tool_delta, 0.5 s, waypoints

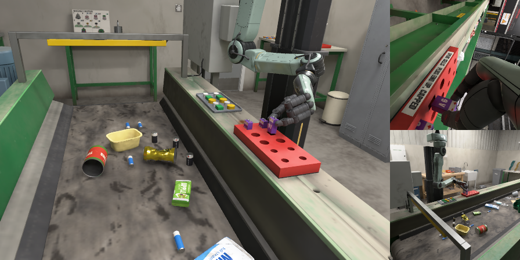R 264 313 796, -83 50 -25, 29 1 -96, 10, tips 23 35 149, 21 74 151, 8 54 75, -13 52 67. Base. Camera 590, 2 41 91, 100 -5 0

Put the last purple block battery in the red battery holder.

R499499501496505493490t500514496i502486496m500500501r500500501 B500500500
